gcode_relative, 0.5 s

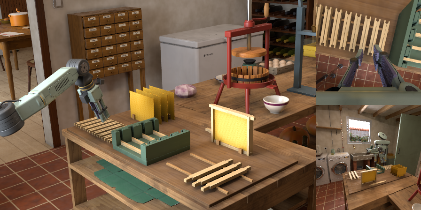R 708 -45 947, 31 22 -93, 64 -77 3, 27. Base. Camera 645 -1891 1583, 16 94 -31, 98 -18 -5

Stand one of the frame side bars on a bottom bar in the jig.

G91 G1 X31.2 Y-35.0 Z-39.0 A2.9 B-0.6 C-10.0 S27.4
